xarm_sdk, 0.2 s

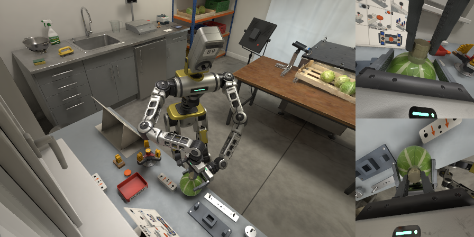R 509 -182 150, 1 -1 -100, -96 -27 -1, 30. L 514 -197 101, 17 -97 -14, -98 -17 0, 103. Base. Camera 1027 -482 1041, -71 27 -65, 32 95 4
right.set_servo_cartesian([509.0, -181.8, 150.2, -179.6, -0.7, -74.5])
right.set_gripper_position(235)
left.set_servo_cartesian([513.6, -197.0, 100.8, -179.8, -81.7, -80.3])
left.set_gripper_position(795)
base.move(0.0, 0.0, 0.0)

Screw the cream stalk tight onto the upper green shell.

right.set_servo_cartesian([509.1, -180.7, 149.2, -179.6, -0.2, -89.6])
right.set_gripper_position(0)
left.set_servo_cartesian([513.8, -195.8, 88.0, -180.6, -80.1, -79.0])
left.set_gripper_position(769)
base.move(0.0, -0.1, 0.0)
